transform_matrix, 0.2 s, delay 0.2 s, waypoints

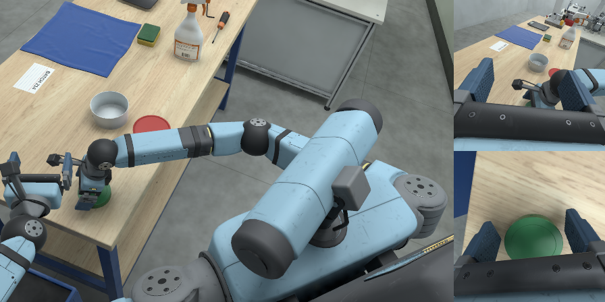R 496 351 933, 9 36 -93, 97 -24 0, 94. L 440 420 1180, 94 -34 -7, -34 -94 1, 94. Camera -109 378 1926, 48 -37 -79, -42 -89 16
right matrix: 0.224 0.971 0.087 0.496 0.900 -0.240 0.364 0.351 0.374 -0.003 -0.927 0.933; gripper: 0.094
left matrix: 0.069 -0.336 0.939 0.440 -0.013 -0.942 -0.336 0.420 0.998 0.011 -0.070 1.180; gripper: 0.094

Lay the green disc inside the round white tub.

right matrix: 0.224 0.971 0.086 0.496 0.900 -0.240 0.364 0.351 0.374 -0.004 -0.927 0.932; gripper: 0.088
